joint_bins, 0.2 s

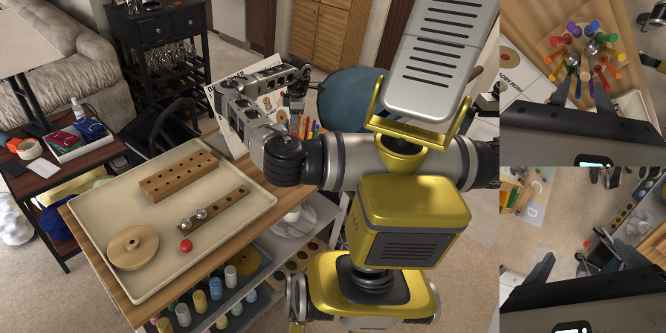R joints 45 85 -19 126 -77 113 -138, 298 -358 294, 0 0 -100, 0 100 0, 110. L joints 88 31 -91 81 -91 88 -41, 515 153 170, 0 0 -100, -100 1 0, 43. Torso joints 392. Base. Camera -483 281 858, 74 2 -67, 3 -100 0

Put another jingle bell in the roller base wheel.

128 128 128 128 128 128 128 255 134 135 131 137 132 135 132 99 128 128 128 128
